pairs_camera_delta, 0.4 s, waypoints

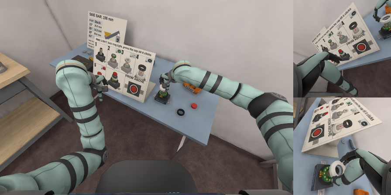R 100 -65 662, 0 61 79, -36 -74 57, 46, tips 13 9 105, 18 67 105, 3 68 105. L -194 -28 523, 0 61 79, 0 79 -61, 81, tips 13 10 103, 18 -89 104, 3 -90 105. Base. Head 0 50. Camera 1462, 0 -61 -79

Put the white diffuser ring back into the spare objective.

R: position x=+0 y=+2 z=+3 grip=-15 thumb thumb_x=+0 thumb_y=+20 thumb_z=-3 index index_x=-1 index_y=-13 index_z=-2 middle middle_x=+0 middle_y=-8 middle_z=-2 | L: position x=+0 y=+0 z=+0 rotation rx=+0.1 ry=+0.0 rz=+0.0 | base forward=+0 left=+0 turn_left=+0.0
